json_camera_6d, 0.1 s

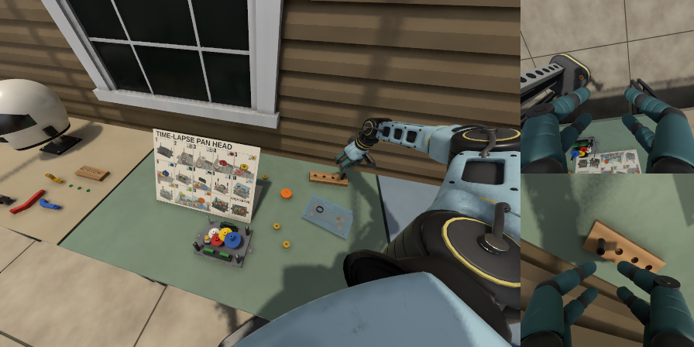R 361 -40 801, -10 49 87, -93 26 -25, 24, tips 19 -20 131, 19 20 131, -19 20 131, -19 -20 131. L -501 318 122, 0 67 75, -91 -32 28, 40, tips 19 28 131, 19 -28 131, -19 -28 131, -19 27 131. Base. Head -30 48. Camera 675, 0 -67 -74
{"right": {"position": [0.361, -0.040, 0.801], "rotation": [0.349, 0.831, -0.432, -0.932, 0.261, -0.251], "gripper": 0.024, "thumb": [0.019, -0.020, 0.131], "index": [0.019, 0.020, 0.131], "middle": [-0.019, 0.020, 0.131], "ring": [-0.019, -0.020, 0.131]}, "left": {"position": [-0.501, 0.318, 0.122], "rotation": [-0.423, 0.676, -0.603, -0.906, -0.317, 0.280], "gripper": 0.040, "thumb": [0.019, 0.028, 0.131], "index": [0.019, -0.028, 0.131], "middle": [-0.019, -0.028, 0.131], "ring": [-0.019, 0.027, 0.131]}, "base": [0.000, 0.000, 0.000], "head": [-0.524, 0.838]}

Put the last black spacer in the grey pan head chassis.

{"right": {"position": [0.370, -0.045, 0.806], "rotation": [0.336, 0.838, -0.431, -0.938, 0.257, -0.231], "gripper": 0.024, "thumb": [0.019, -0.020, 0.131], "index": [0.019, 0.020, 0.131], "middle": [-0.019, 0.020, 0.131], "ring": [-0.019, -0.020, 0.131]}, "left": {"position": [-0.501, 0.318, 0.122], "rotation": [-0.423, 0.676, -0.603, -0.906, -0.316, 0.282], "gripper": 0.040, "thumb": [0.019, 0.028, 0.131], "index": [0.019, -0.028, 0.131], "middle": [-0.019, -0.028, 0.131], "ring": [-0.019, 0.029, 0.131]}, "base": [0.000, 0.000, 0.000], "head": [-0.523, 0.838]}
